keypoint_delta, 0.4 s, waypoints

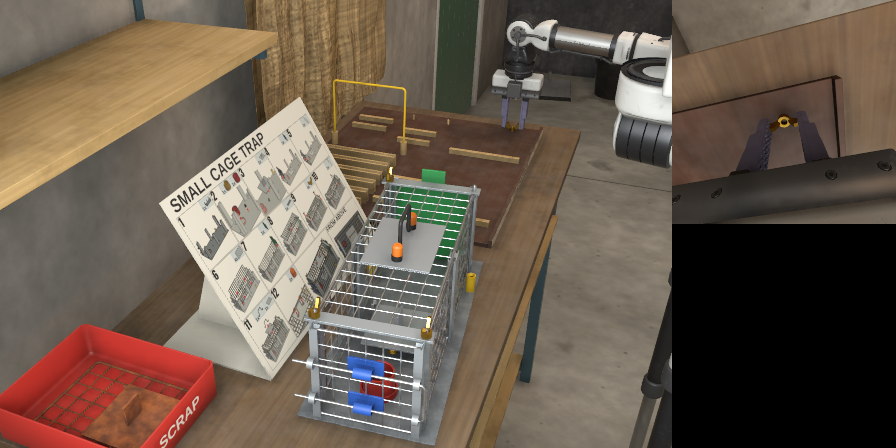R 413 698 1644, 0 100 0, 92 0 -39, 31. Base. Camera 732, -1 51 86, 100 2 0

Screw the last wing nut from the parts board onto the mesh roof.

R491437475526500486472500514 B500500500
